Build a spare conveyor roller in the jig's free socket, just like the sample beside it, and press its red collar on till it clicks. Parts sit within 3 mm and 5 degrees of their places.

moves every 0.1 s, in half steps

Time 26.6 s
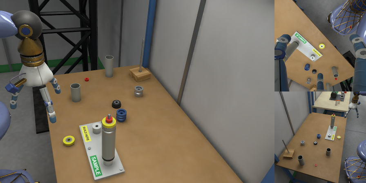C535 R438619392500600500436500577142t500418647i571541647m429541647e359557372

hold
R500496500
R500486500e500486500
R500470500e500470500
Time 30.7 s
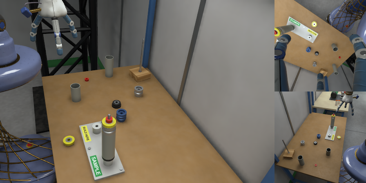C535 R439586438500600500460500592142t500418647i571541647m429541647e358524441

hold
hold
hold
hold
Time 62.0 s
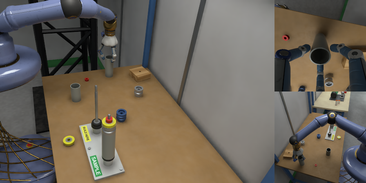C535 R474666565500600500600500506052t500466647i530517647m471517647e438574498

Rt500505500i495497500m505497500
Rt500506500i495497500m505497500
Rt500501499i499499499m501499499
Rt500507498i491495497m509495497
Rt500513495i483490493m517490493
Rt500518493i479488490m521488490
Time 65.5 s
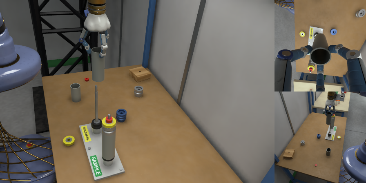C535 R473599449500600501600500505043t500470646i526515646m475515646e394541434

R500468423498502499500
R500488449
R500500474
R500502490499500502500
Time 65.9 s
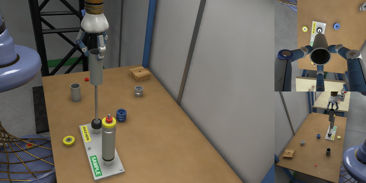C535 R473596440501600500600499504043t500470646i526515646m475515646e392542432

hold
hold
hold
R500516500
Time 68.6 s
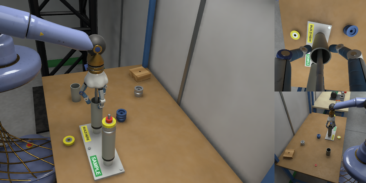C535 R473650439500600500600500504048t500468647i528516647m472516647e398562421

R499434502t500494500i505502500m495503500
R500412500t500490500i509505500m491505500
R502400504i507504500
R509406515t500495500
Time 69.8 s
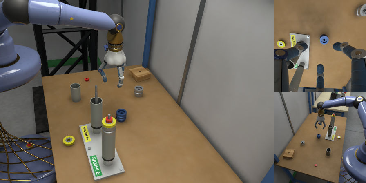C535 R491642470503600500600497500069t500458647i537521647m464521647e416561438

R548552584499504494500
R548552584501504496500
R549552583501504496500
R549552583
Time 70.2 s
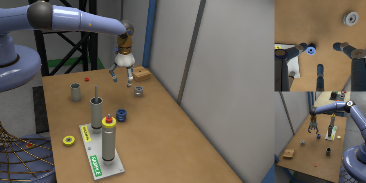C535 R501653487505600500600495497069t500458647i537521647m464521647e429570450

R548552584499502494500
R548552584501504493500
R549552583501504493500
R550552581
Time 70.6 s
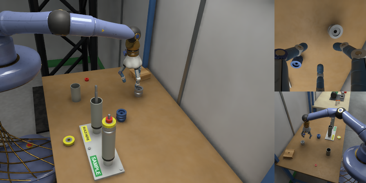C535 R511664505508600500600492495069t500458647i537521647m464521647e438581467

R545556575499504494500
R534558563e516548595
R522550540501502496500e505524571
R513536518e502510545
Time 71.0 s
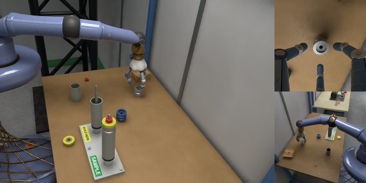C535 R518675517509600499599491493069t500458647i537521647m464521647e441592487

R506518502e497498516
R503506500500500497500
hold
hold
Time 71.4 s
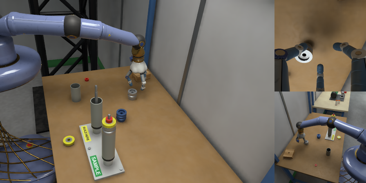C535 R519678518510599499599490492069t500458647i537521647m464521647e441592489

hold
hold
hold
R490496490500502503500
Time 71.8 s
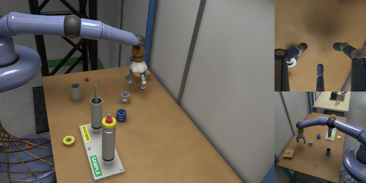C535 R519678518511599499599489493069t500458647i537521647m464521647e441592489

R479494475500504503500
R463494457501506506500
R448496443502508510500
R442498438501510511500
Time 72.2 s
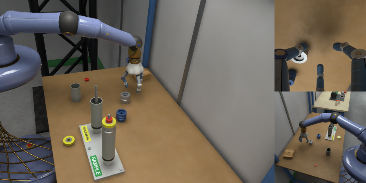C535 R512678511507600499599493488069t500458647i537521647m464521647e440584478

R444498439501510511500
R457500455501508511500
R474502472
R488502486
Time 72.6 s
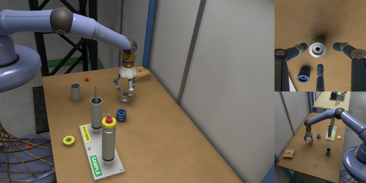C535 R503678501501600500599499483069t500458647i537521647m464521647e437579468

hold
hold
hold
R499508502
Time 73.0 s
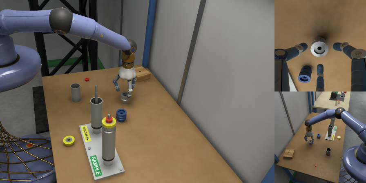C535 R502678500500600500599500483069t500458647i537521647m464521647e437579467

R497518500
R497530500
R497534500
R499530502
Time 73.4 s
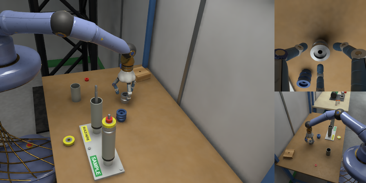C535 R502684500500600500599500483069t500458647i537521647m464521647e438582468

R500520500
hold
hold
hold
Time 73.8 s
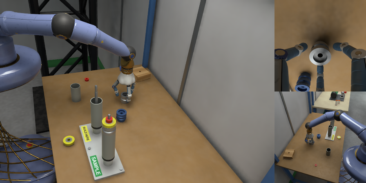C535 R502686500500600500599500483069t500458647i537521647m464521647e438584468

R500500500
Rt500503500i497499500m502499500
Rt500505500i495497500m504497500
Rt500505500
Rt500505500i495497500m504497500
Rt500505500i495497500m505498500
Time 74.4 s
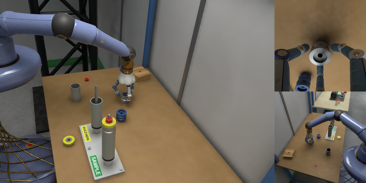C535 R502686500500600500599500483059t500463647i532519647m467518647e438584468

Rt500505500i495497500m505498500
Rt500505500i495497500m505498500
Rt500505500i495497500m504497500
Rt500505500i495497500m504497500
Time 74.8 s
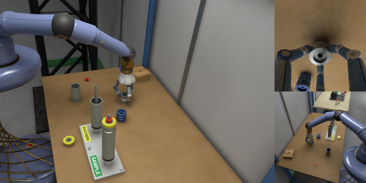C535 R502686500500600500599500483047t500469647i527515647m473516647e438584468

Rt500500499i499500500m501499500
Rt500506498i492495497m508496497
Rt500513496i484491493m516491494
Rt500518493i478487489m521488490
Rt500517494
R500496500
R500482500
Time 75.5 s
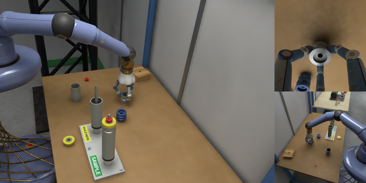C535 R502686500500600500599500483042t500471646i525515646m475515646e438584468

R498462499
R495438493
R494416485
R487404474
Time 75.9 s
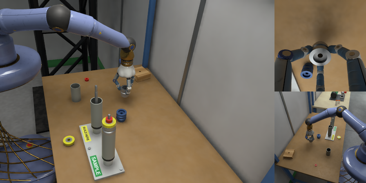C535 R501672498501600500599499483042t500471646i525515646m475515646e436575465

R482404462
R476410447e463432463
R470418438500498503500
R467424430
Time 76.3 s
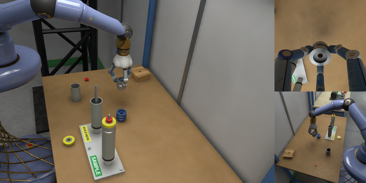C535 R496656489501600500599499483042t500471646i525515646m475515646e428561457

R465430426
R464432423500498500500
R466432424
R465432426500498503500
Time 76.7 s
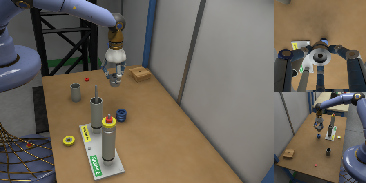C535 R489641473501600500599499485042t500471646i525515646m475515646e416550448

R463432424
R463432424
R466432424500498500500
R466432424
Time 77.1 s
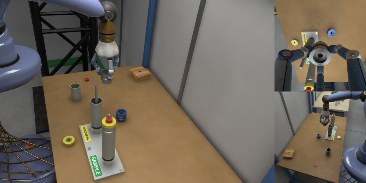C535 R480625455501600500599499486042t500471646i525514646m475515646e404543441

R465434426
R465440428e455474489
R470456435499498502500e463482491
R481486457e481494492
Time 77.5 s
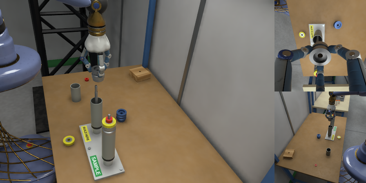C535 R474615443501600500599499487042t500471646i525514646m475515646e394537438

R492512478
R498516493
hold
hold
hold
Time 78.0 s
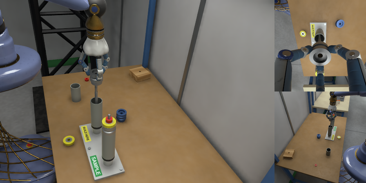C535 R473617440500600500599500487042t500471646i525514646m475515646e393538437

R498508499
R497516497500500503500
R497520497
R500522500
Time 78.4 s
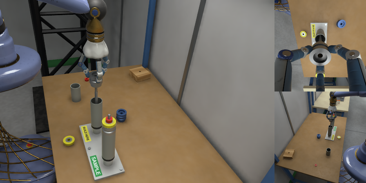C535 R472620439499600500599501487042t500471646i525514646m475515646e394539436

R500526500
R500528500
R500530500
R500534500
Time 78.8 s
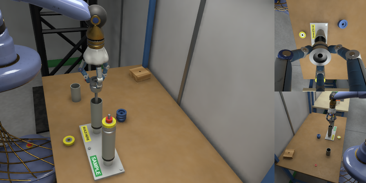C535 R472626439499600500599501487042t500471646i525514646m475515646e395541435

R500544500
R500550500
R500544500
R500534500
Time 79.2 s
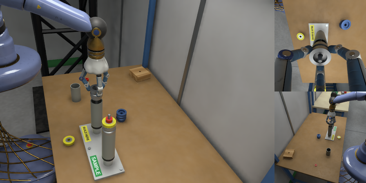C535 R472635439499600500599501487042t500471646i525514646m475515646e398545433

R497526500
R499522502
R500518500
R500514500
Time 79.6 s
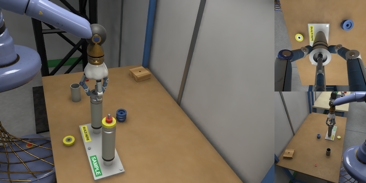C535 R472641439499600500599501487042t500471646i525514646m475515646e399547432

R500508500
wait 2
Rt500508497i489494496m510494496
R500500500t500500501i499500500m501500500
R500498500t500499500i501500500m499500500
R500494500t500499500i501501500m499501500
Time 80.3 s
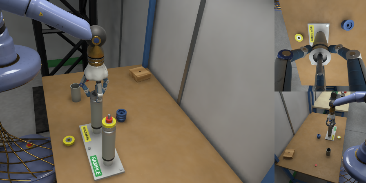C535 R472642439499600500599501487046t500469647i526515647m473516646e399548431

R500480500t500498499i501501500m499501500
R500460500t500498500i502501500m498501500
R500432500t500492500i508504500m493504500
R496414499t500490500i510505500m491505500
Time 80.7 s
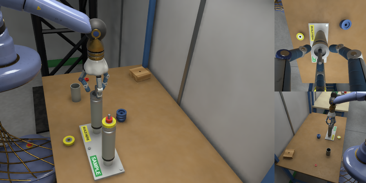C535 R472634439499600500599501487052t500466647i529517647m470517647e397544433

R477422487
R456448472500500500500
R437496460e445472495
R430540457500498500500
